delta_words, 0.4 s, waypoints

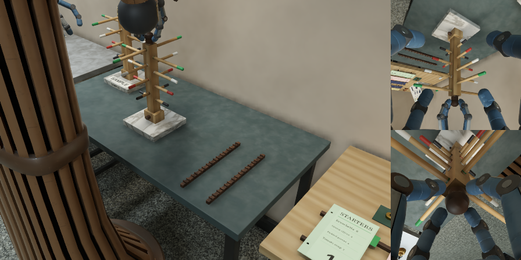R -175 484 1356, -1 100 0, -75 0 -66, 47, tips 0 -33 178, 33 0 179, 0 33 179, -33 0 179. L -513 491 1396, 54 84 -6, -51 39 77, 120, tips 0 70 179, 70 0 179, 0 -70 179, -69 0 179. Camera 1657, 0 56 83, 100 -1 0

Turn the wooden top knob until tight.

R right 0 ccw 31 open 1t500501500i500500500m500500500r500500500 L right 0 tipaway 0 close 1i499500500m500500500r500500500
